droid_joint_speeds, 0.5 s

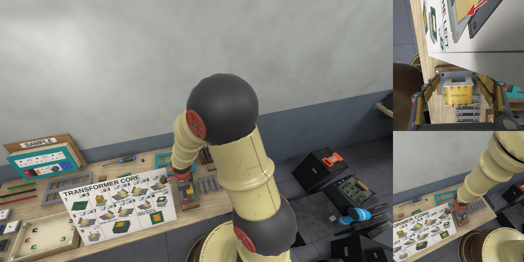R joints -25 19 9 134 5 16 108, 376 168 837, 0 2 -100, 100 3 0, 95. Torso joints 179. Base. Camera 52 176 1668, 64 -15 -75, -22 -97 0

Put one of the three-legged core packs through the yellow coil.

[0.00, 0.01, 0.00, -0.01, 0.00, -0.01, 0.00, 0.20, 0.000, 0.000, 0.000, 0.000]
